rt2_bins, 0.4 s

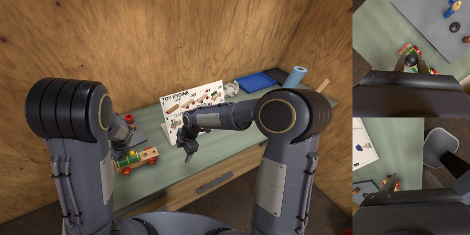R 417 7 150, -9 15 -98, -87 -50 0, 76. L 386 312 137, 9 34 -94, 96 -26 -1, 30. Base. Camera 53 8 770, 69 6 -72, 9 -100 0

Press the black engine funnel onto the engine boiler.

0 128 128 128 128 128 128 79 128 128 124 128 129 128 143 128 128 128
